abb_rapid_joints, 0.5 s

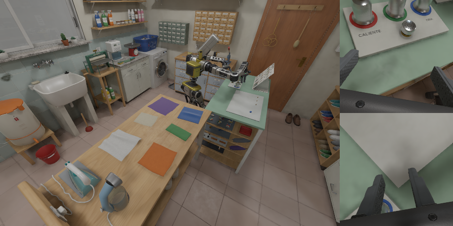R joints 94 92 -81 111 -100 108 111, 327 -499 1006, -2 -26 -97, -100 9 0, 37. L joints 84 5 -92 56 -48 54 116, 519 -142 952, -11 -77 -63, -99 14 0, 110. Torso joints 388. Base. Camera -1332 -1322 1797, 44 64 -63, 83 -56 1
T_ROB_R: MoveAbsJ [94.4,91.9,-81.5,111.0,-99.9,107.9,110.8], vmax, fine, tool0;
T_ROB_R: g_MoveTo 36.8;
T_ROB_L: MoveAbsJ [84.5,5.0,-92.5,55.8,-48.1,54.2,115.5], vmax, fine, tool0;
T_ROB_L: g_MoveTo 110.0;
Set_torso [388.0];
Set_base [0.0,0.0,0.0];

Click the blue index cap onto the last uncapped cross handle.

T_ROB_R: MoveAbsJ [95.5,107.1,-84.2,108.9,-103.6,102.9,94.4], vmax, fine, tool0;
T_ROB_L: MoveAbsJ [84.3,5.0,-92.3,55.8,-48.4,54.2,115.6], vmax, fine, tool0;
